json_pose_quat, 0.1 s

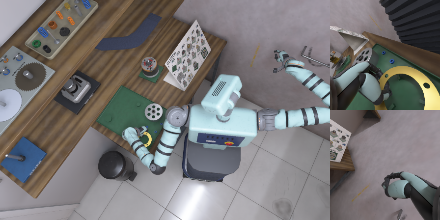R 439 -317 1163, 26 2 -97, 96 8 26, 0, tips 28 65 80, 24 92 102, 4 34 54. L -6 469 826, -14 -1 -99, -86 49 12, 0, tips 15 -33 91, 17 -41 91, 5 -37 54. Base. Camera -359 153 2351, 33 12 -93, 12 -99 -8
{"right": {"position": [0.439, -0.317, 1.163], "rotation": [0.089, 0.670, 0.731, 0.095], "gripper": 0.000, "thumb": [0.028, 0.065, 0.080], "index": [0.024, 0.092, 0.102], "middle": [0.004, 0.034, 0.054]}, "left": {"position": [-0.006, 0.469, 0.826], "rotation": [0.064, 0.503, -0.862, -0.031], "gripper": 0.000, "thumb": [0.015, -0.033, 0.091], "index": [0.017, -0.041, 0.091], "middle": [0.005, -0.037, 0.054]}, "base": [0.000, 0.000, 0.000]}

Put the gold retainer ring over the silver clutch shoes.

{"right": {"thumb": [0.028, 0.065, 0.079], "index": [0.024, 0.091, 0.102]}, "left": {"position": [-0.007, 0.469, 0.833], "rotation": [0.096, 0.501, -0.859, -0.046], "gripper": 0.001, "thumb": [0.015, -0.039, 0.087], "index": [0.017, -0.037, 0.088], "middle": [0.005, -0.038, 0.053]}}
